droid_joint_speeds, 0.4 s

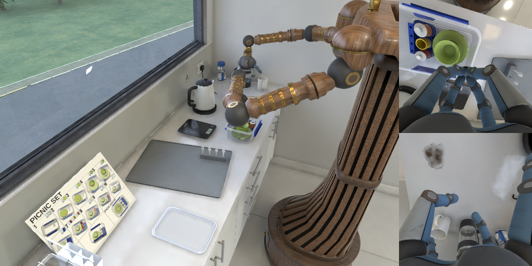R joints 66 77 -97 82 79 -81 49, 695 -539 168, -1 2 -100, 85 -53 -2, 53, tips 0 -37 179, 146 0 158, 0 36 179, -146 0 157. L joints 31 67 -97 107 66 -91 46, 582 15 152, -1 0 -100, -85 52 0, 8, tips 0 14 178, 13 1 179, 0 -14 178, -15 1 178. Torso joints 503. Base. Camera 151 1445 1102, 35 -74 -57, -91 -42 -2

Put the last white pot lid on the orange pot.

[0.00, 0.00, 0.00, 0.00, 0.00, 0.00, 0.00, 0.73, 0.000, 0.000, 0.000, 0.000, 0.000, 0.000, 0.000, 0.000, 0.000, 0.000, 0.000, 0.000, -0.52, 0.00, 0.08, -0.24, 0.02, 0.02, -0.09, 1.00, 0.000, 0.000, 0.000, 0.000, 0.000, 0.000, 0.000, 0.000, 0.000, 0.000, 0.000, 0.000, -0.001, 0.000, 0.000, 0.000]
